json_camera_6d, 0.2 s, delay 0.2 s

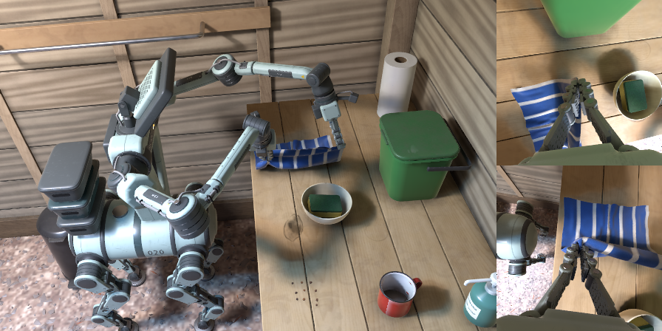R 60 -33 1524, 15 32 94, 99 -5 -14, 6. L 289 -72 1472, 36 78 52, 8 53 -84, 2. Camera 1935, -7 -74 -67
{"right": {"position": [0.060, -0.033, 1.524], "rotation": [0.002, -0.947, 0.322, 0.989, -0.045, -0.141], "gripper": 0.006}, "left": {"position": [0.289, -0.072, 1.472], "rotation": [0.931, -0.340, -0.129, 0.077, 0.532, -0.843], "gripper": 0.002}}

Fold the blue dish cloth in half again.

{"right": {"position": [0.055, -0.079, 1.550], "rotation": [-0.008, -0.940, 0.342, 0.992, -0.050, -0.115], "gripper": 0.006}, "left": {"position": [0.284, -0.126, 1.514], "rotation": [0.958, -0.277, -0.079, 0.061, 0.460, -0.886], "gripper": 0.000}}
